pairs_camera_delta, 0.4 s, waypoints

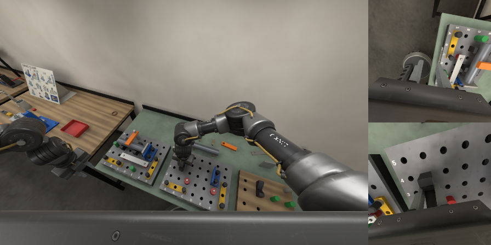R -5 244 725, 0 63 78, 94 27 -22, 25. L -449 223 570, 0 63 78, 42 -71 57, 32. Base. Head 0 51. Camera 811, 0 -63 -78

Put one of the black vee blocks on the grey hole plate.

R: position x=+0 y=+4 z=+3 grip=-14 | L: position x=+0 y=+0 z=+0 | base forward=+0 left=+0 turn_left=+0.0
